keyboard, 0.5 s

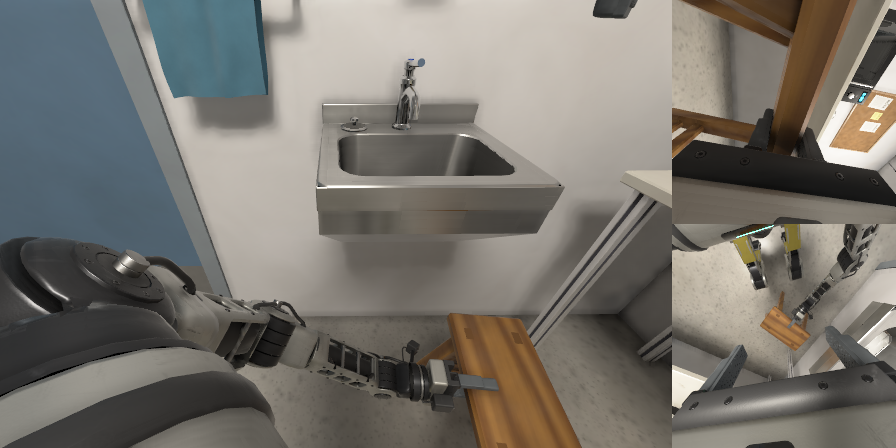R 155 -15 95, 0 100 0, -71 0 70, 110. L 302 581 231, 100 0 -9, -1 -100 -3, 30. Head 44 36. Camera 1075, 0 59 80, 100 0 0

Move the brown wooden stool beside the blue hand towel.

L> f4 s1 z40
